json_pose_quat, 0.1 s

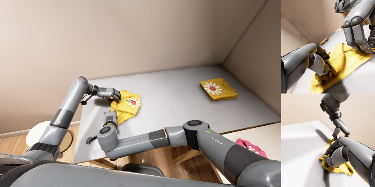R 377 212 806, 24 7 -97, 92 29 25, 0, tips 17 41 122, 24 57 124, 6 57 124, -13 53 121. L 512 214 821, 7 -42 -91, -15 89 -42, 3, tips 18 -42 120, 25 -59 123, 6 -63 123, -14 -61 121. Base. Camera 126 8 1406, 62 7 -78, 11 -99 0
{"right": {"position": [0.377, 0.212, 0.806], "rotation": [0.075, 0.586, 0.800, 0.100], "gripper": 0.000, "thumb": [0.017, 0.041, 0.122], "index": [0.024, 0.057, 0.124], "middle": [0.006, 0.057, 0.124], "ring": [-0.013, 0.053, 0.121]}, "left": {"position": [0.512, 0.214, 0.821], "rotation": [0.019, -0.082, 0.973, -0.215], "gripper": 0.003, "thumb": [0.018, -0.042, 0.120], "index": [0.025, -0.059, 0.123], "middle": [0.006, -0.063, 0.123], "ring": [-0.014, -0.061, 0.121]}, "base": [0.000, 0.000, 0.000]}

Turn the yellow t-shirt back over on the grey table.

{"right": {"thumb": [0.019, 0.051, 0.118], "index": [0.023, 0.049, 0.121], "middle": [0.006, 0.054, 0.123]}, "left": {"position": [0.512, 0.216, 0.822], "gripper": 0.000, "thumb": [0.018, -0.045, 0.119], "index": [0.025, -0.056, 0.123], "middle": [0.006, -0.060, 0.123], "ring": [-0.014, -0.059, 0.121]}}
